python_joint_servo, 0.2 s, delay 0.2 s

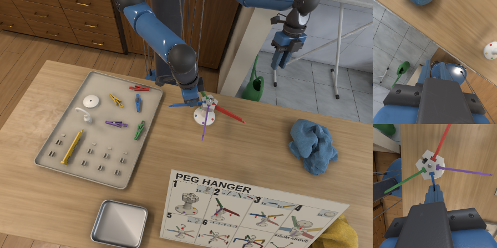R joints -18 10 92 13 -96 -63, 483 -29 935, 3 25 -97, 99 -12 0, 4. L joints 20 -6 122 5 -102 -19, 415 320 992, 25 0 -97, 0 -100 0, 24. Torso joints 806. Camera 852 -205 1556, -41 19 -89, 24 97 9
right.servo_j([-0.318, 0.173, 1.613, 0.232, -1.672, -1.094])
right.gripper.move(0.004)
left.servo_j([0.355, -0.112, 2.126, 0.087, -1.779, -0.330])
left.gripper.move(0.024)
torso.move(0.806)

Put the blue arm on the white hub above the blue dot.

right.servo_j([-0.322, 0.175, 1.607, 0.224, -1.669, -1.091])
right.gripper.move(0.022)
left.servo_j([0.355, -0.111, 2.125, 0.087, -1.779, -0.330])
